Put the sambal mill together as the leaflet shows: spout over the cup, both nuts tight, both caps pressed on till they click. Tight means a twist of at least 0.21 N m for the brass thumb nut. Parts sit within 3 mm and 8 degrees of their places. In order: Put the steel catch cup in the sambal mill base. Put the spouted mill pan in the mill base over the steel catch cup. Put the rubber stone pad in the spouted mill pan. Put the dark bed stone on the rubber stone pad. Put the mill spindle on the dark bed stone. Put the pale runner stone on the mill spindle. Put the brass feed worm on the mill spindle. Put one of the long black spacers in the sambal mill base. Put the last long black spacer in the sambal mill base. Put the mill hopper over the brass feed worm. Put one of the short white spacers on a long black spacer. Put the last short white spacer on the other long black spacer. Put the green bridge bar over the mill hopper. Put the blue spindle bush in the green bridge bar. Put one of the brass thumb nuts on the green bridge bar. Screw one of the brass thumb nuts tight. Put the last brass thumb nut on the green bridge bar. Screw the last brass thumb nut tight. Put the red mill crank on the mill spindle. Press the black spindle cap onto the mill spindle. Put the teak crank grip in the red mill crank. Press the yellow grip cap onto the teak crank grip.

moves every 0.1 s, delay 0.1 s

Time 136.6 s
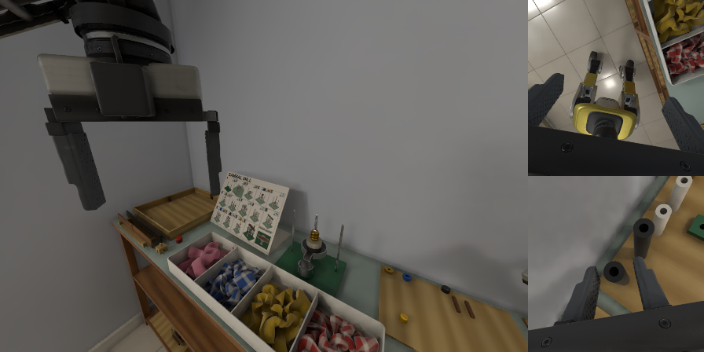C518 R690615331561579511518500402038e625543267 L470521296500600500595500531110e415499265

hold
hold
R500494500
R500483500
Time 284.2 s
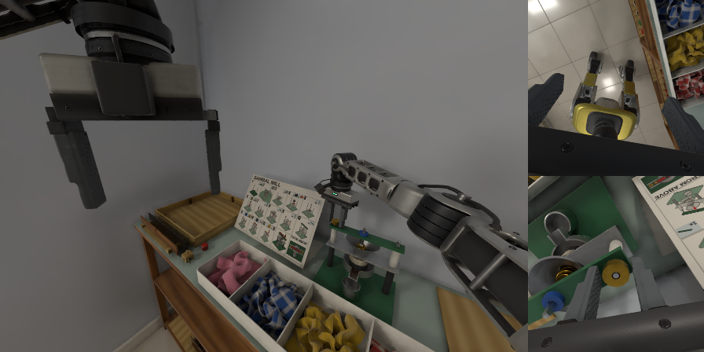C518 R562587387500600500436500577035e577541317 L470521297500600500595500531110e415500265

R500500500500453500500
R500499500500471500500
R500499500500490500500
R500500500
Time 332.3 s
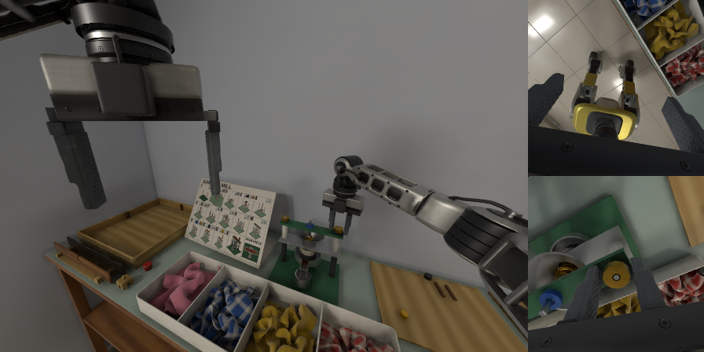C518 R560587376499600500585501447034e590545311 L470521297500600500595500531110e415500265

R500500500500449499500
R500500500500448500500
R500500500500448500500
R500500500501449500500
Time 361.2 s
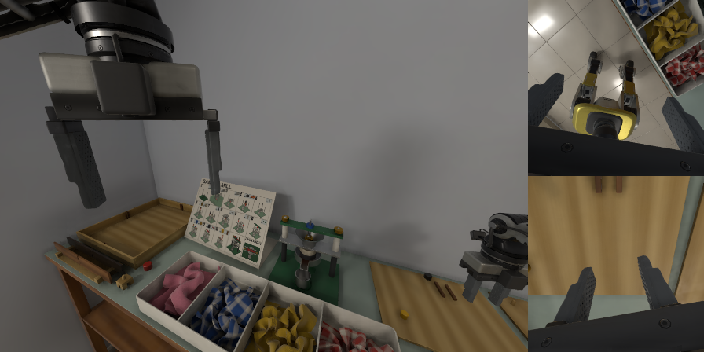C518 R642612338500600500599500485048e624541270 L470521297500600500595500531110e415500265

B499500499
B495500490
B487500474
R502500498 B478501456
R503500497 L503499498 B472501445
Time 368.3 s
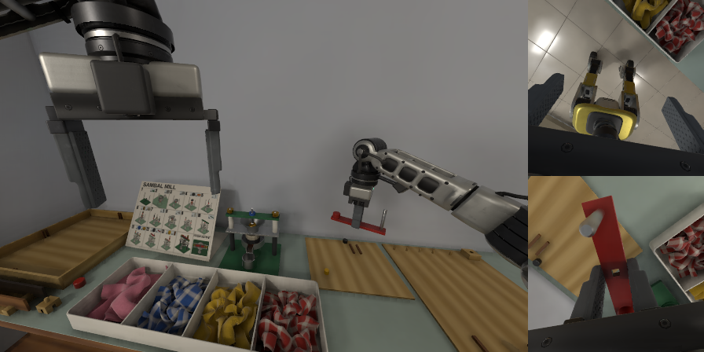C518 R567573364500600500442500418025e600541305 L470521297500600500595500530110e415500265

R500500500
hold
B501500504
B504500514
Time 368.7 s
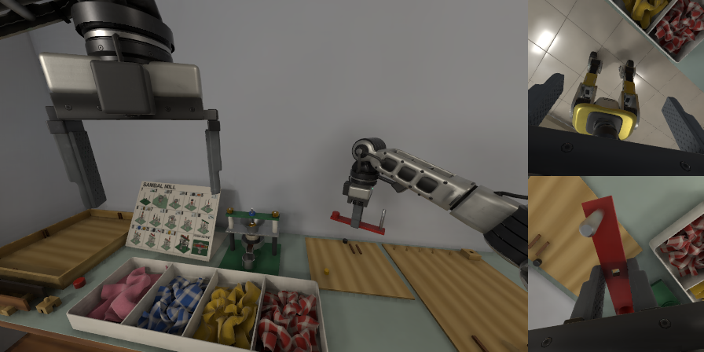C518 R567573364500600500442500419025e600541305 L470521297500600500595500530110e415500266

B508500529
R498500501 B512501544
L498500501 B516501555
R498499500 L498500500 B518501563
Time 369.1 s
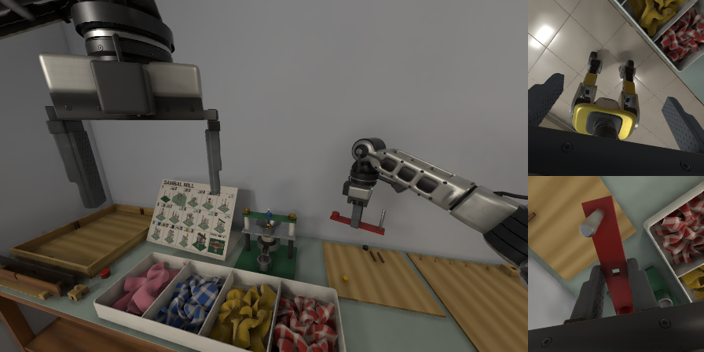C518 R567573365500600500442500419025e602541302 L470521297500600500595500531110e416500267

B519501569
R499499500 B519501570
L499500499 B519501567
B517501561
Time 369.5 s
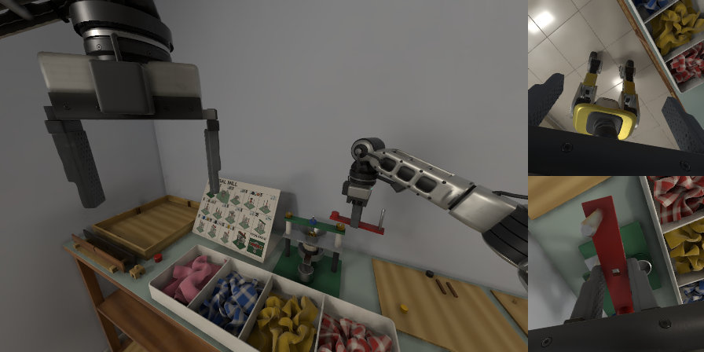C518 R567573365501600500442500419025e602541301 L470521297500600500595500531110e416500267

B514501552
B511501541
R501499499 B507500527
R502500499 L501500500 B503500511
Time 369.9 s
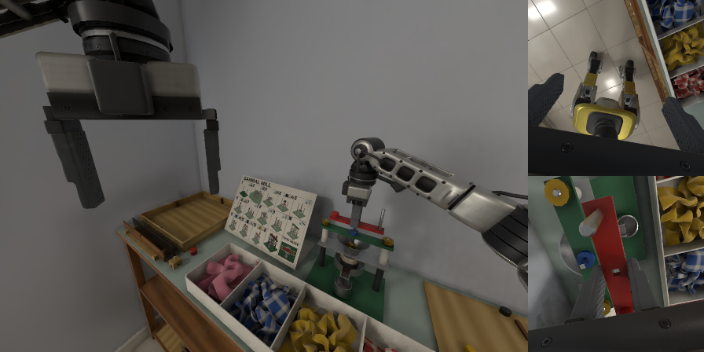C518 R567573365501600500442500419025e600541303 L470521296500600500595500530110e415500266

R503500499 L502500500
hold
hold
hold
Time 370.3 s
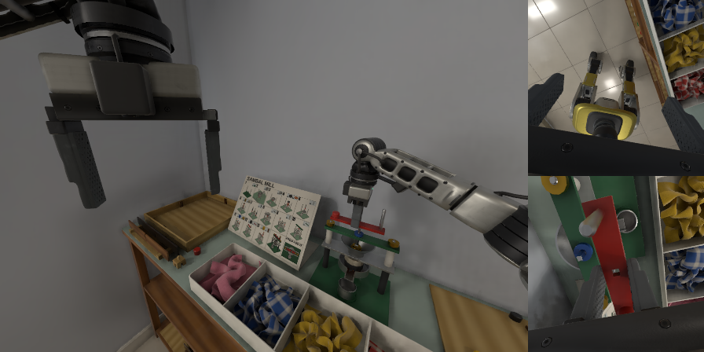C518 R567573365500600500442500419025e599541305 L470521297500600500595500530110e415500266

hold
hold
R507501507
R514502513
R517504516
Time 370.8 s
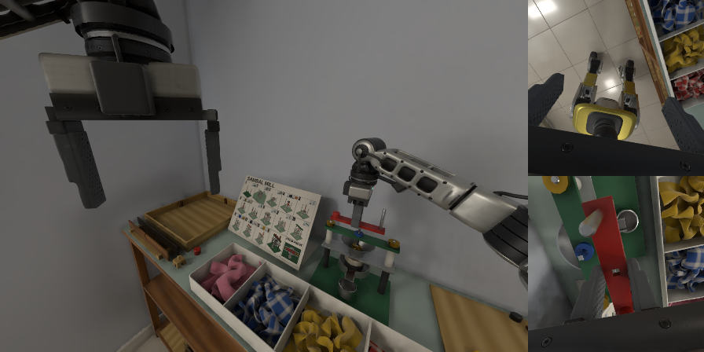C518 R568573366501600500442500419025e599541305 L470521297500600500595500531110e415500266

R516505516501500500500
R512508512
R507511507
R503511503
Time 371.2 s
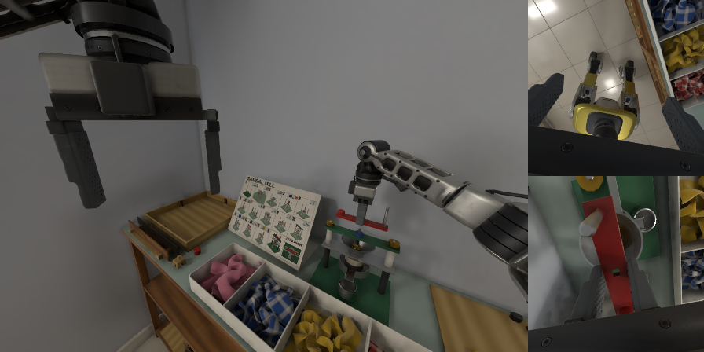C518 R575576372500600500442500419025e597541307 L470521297500600500595500530110e415500265

R501508501
R500506500500500501500
R500504499
R500503500
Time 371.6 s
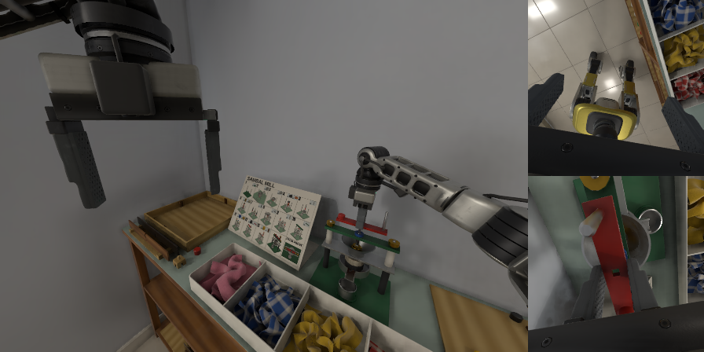C518 R576580373500600500442500419025e597543306 L470521297500600500595500530110e415500265

R500503500
R501502500
R502500500
R500500501
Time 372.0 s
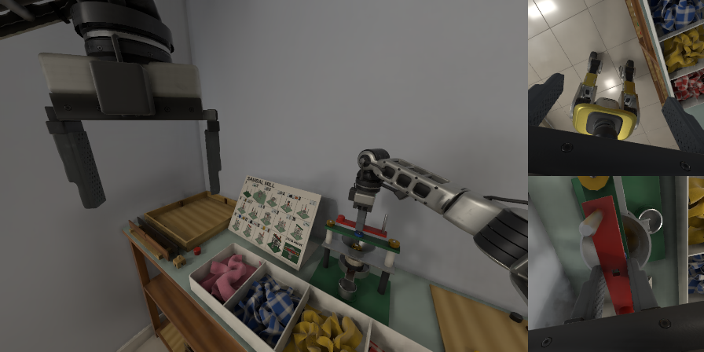C518 R576581373499600500442500419025e598543306 L470521297500600500595500531110e415500265

R498500501
R498500499
R499500497
R501500499
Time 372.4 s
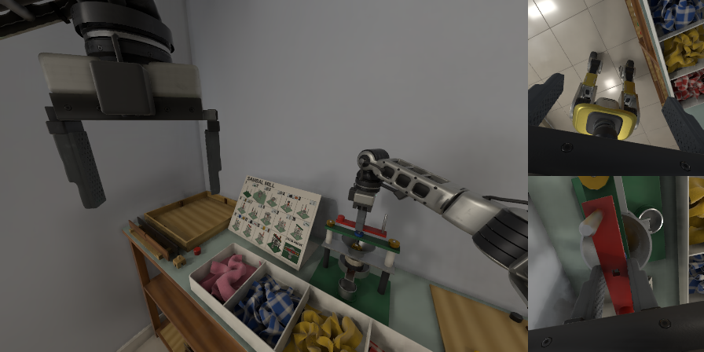C518 R576581373500600500442500419025e598543306 L470521297500600500595500531110e415500265

R502501501
R501502501
R499502500
R499501500
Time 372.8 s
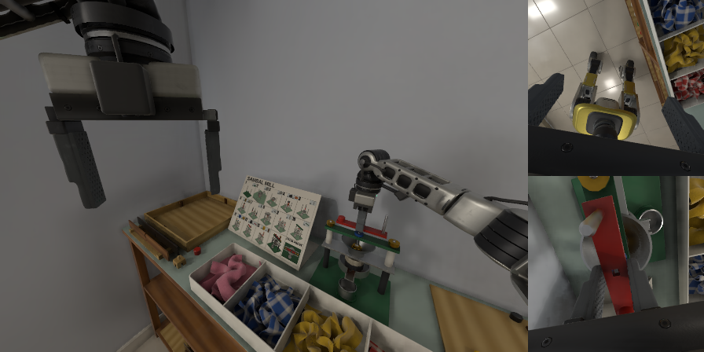C518 R576582373499600500442500419025e598543306 L470521297500600500595500531110e415500265

hold
hold
R500504500
R500509500
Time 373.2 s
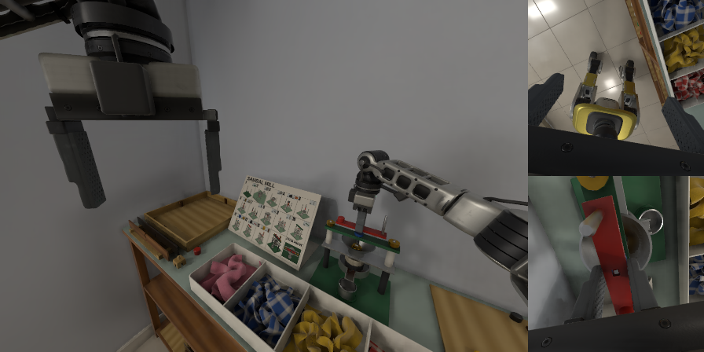C518 R576583373499600500442500419025e598543306 L470521297500600500595500531110e415500265

R500509500
R500506500
R500503499
hold
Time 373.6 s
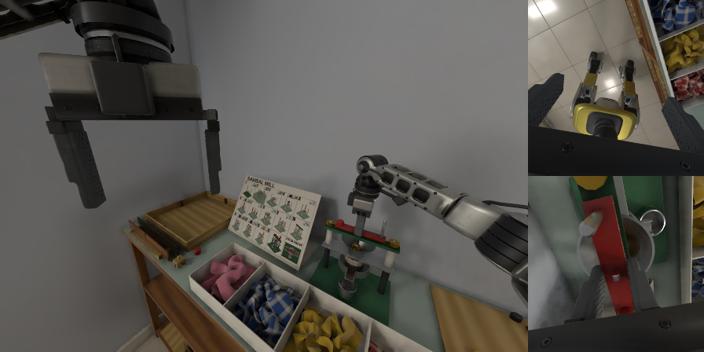C518 R576586373499600500442500419025e598545306 L470521297500600500595500531110e415500265

hold
R500503500500499500516
hold
hold
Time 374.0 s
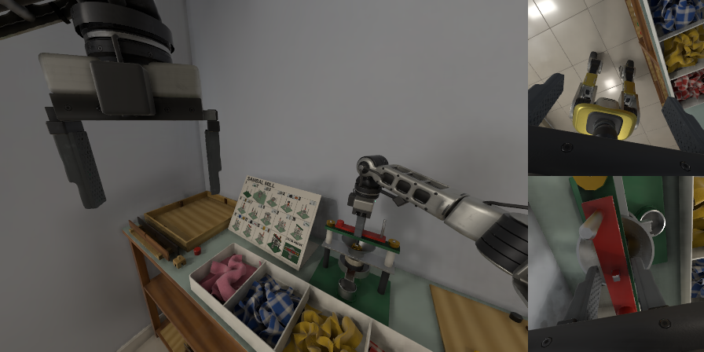C518 R576586373500600501442500418042e598545306 L470521297500600500595500530110e415500266

hold
R500497500
R500487500500499499500
R501475500499497499500
